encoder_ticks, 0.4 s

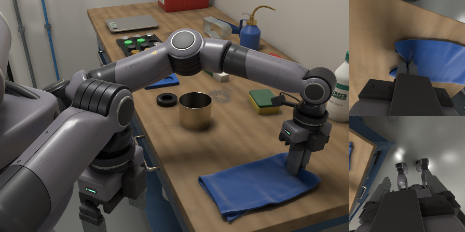R joints 113 3 -80 89 -66 101 -90, 339 34 1013, 0 0 -100, 0 -100 0, 94. L joints -64 139 49 54 122 -87 -38, 542 427 898, -5 -4 -100, -66 -75 6, 9. Torso joints 256. Camera 604 -294 1464, -38 75 -53, 90 44 -2
3338,2082,1141,3058,1293,3198,1027,94,1319,3625,2605,2659,3431,1062,1619,9,256

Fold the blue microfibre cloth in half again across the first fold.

3339,2081,1141,3056,1293,3199,1026,94,1320,3619,2603,2680,3431,1067,1631,4,255
